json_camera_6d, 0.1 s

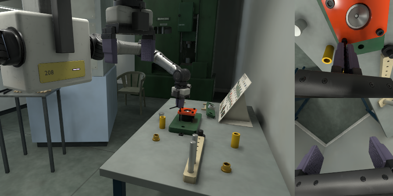R -40 -96 475, -1 97 26, 75 -16 64, 94. L 187 41 1176, -2 96 26, 67 21 -72, 5. Base. Camera 1288, 1 -97 -26
{"right": {"position": [-0.040, -0.096, 0.475], "rotation": [-0.658, -0.200, 0.726, 0.753, -0.160, 0.638], "gripper": 0.094}, "left": {"position": [0.187, 0.041, 1.176], "rotation": [0.746, -0.165, 0.646, 0.666, 0.208, -0.716], "gripper": 0.005}, "base": [0.000, 0.000, 0.000]}

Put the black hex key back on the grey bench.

{"right": {"position": [-0.040, -0.096, 0.475], "rotation": [-0.658, -0.201, 0.726, 0.753, -0.160, 0.638], "gripper": 0.094}, "left": {"position": [0.187, 0.041, 1.176], "rotation": [0.692, -0.180, 0.699, 0.722, 0.195, -0.664], "gripper": 0.000}, "base": [0.000, 0.000, 0.000]}
